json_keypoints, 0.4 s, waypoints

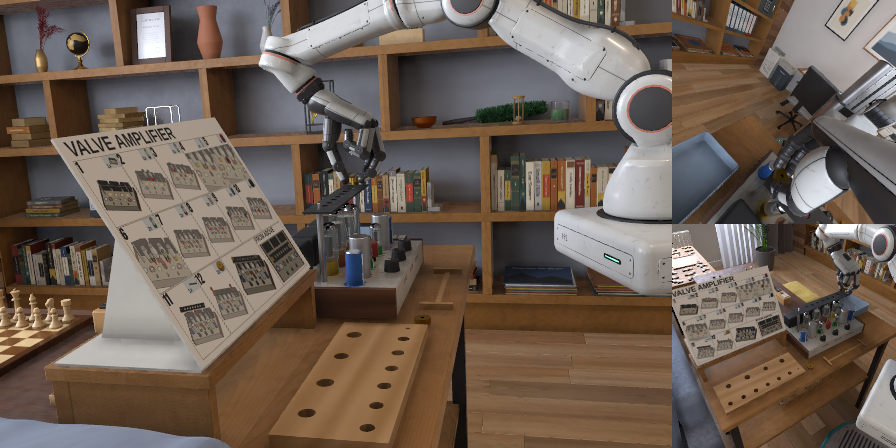R 505 -404 993, 0 -1 -100, -100 10 0, 16, tips 21 47 176, 34 84 177, 8 84 177, -14 61 79, -31 59 72. Base. Camera 700 1028 1178, -10 -98 -20, -99 12 -6
{"arm": {"points": [505.4, -403.1, 1112.8, 522.8, -405.8, 992.8, 487.4, -402.3, 992.8], "thumb": [21.3, 47.2, 176.0], "index": [33.5, 84.0, 177.1], "middle": [7.9, 84.3, 176.9], "ring": [-14.2, 60.9, 79.4], "little": [-30.9, 59.5, 72.4]}, "base": [0.0, 0.0, 0.000]}

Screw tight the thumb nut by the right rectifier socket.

{"arm": {"points": [504.4, -403.8, 1112.9, 523.7, -405.5, 992.8, 484.8, -401.4, 992.9], "thumb": [21.2, 46.0, 176.1], "index": [33.5, 86.3, 177.0], "middle": [7.8, 86.5, 177.0], "ring": [-14.6, 61.0, 79.1], "little": [-30.3, 59.4, 72.5]}}
